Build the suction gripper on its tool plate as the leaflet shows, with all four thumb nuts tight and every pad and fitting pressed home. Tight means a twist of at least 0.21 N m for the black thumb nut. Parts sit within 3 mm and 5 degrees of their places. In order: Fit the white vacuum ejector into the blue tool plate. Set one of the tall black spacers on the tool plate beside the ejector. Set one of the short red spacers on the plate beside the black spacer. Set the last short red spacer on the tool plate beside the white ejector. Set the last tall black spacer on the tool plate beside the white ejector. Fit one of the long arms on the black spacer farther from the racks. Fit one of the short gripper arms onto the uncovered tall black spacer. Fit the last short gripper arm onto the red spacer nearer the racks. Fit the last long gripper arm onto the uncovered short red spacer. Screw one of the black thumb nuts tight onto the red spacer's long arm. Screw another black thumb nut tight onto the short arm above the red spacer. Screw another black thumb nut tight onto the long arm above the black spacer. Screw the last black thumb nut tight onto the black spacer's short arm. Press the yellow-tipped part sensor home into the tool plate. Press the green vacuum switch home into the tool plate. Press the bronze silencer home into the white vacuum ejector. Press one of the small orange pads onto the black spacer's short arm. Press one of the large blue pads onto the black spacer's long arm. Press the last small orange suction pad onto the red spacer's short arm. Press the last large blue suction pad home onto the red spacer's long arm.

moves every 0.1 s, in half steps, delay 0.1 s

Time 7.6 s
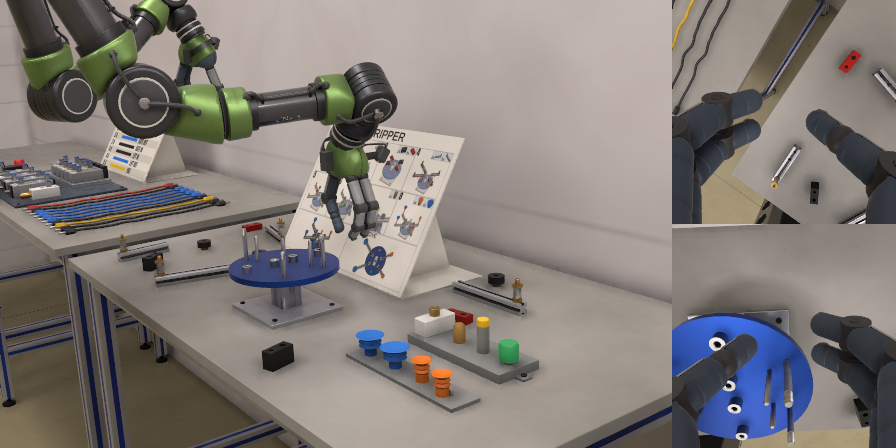C515 R499588587500600500559499420036t500473645i512526647m488526647e427527546 L418545719493596526589517458030t500524645i512477646m488477647e362533654

L495454380460464485500
L497464407467474490500
L497478444479484495500
L498488473
hold
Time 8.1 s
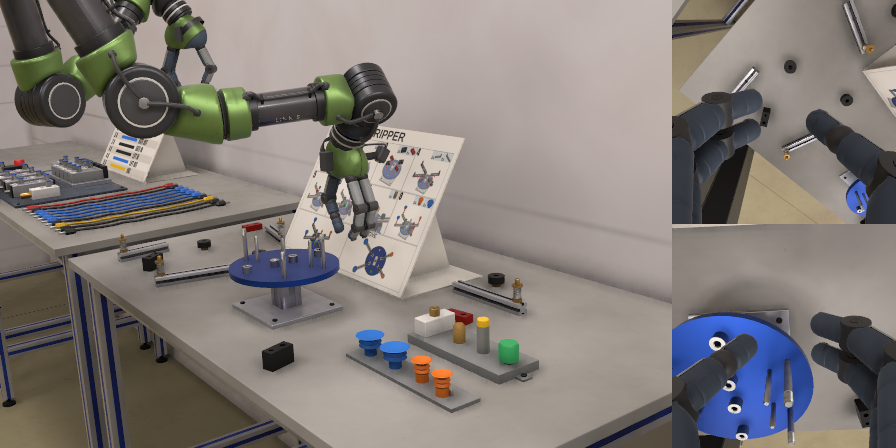C515 R499588587500600500559500420036t500473645i512526647m488526647e427527546 L418537698500600501597501476030t500524645i512477646m488477647e359535649

R498498500
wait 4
L496498499
R497498497
hold
hold
hold
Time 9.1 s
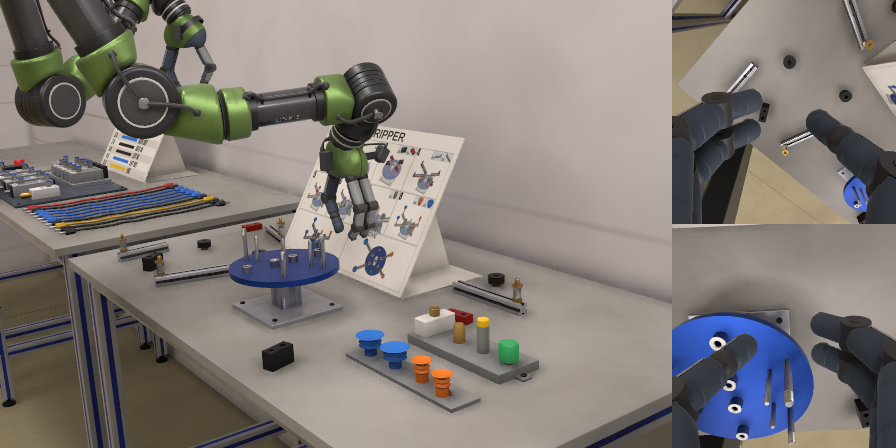C515 R498588587500600500559500420036t500473645i512526647m488526647e427527545 L417536697500600500597500477030t500524645i512477646m488477647e359535649

hold
B501497500
B503488499
L499498496 B507476497
B510463496
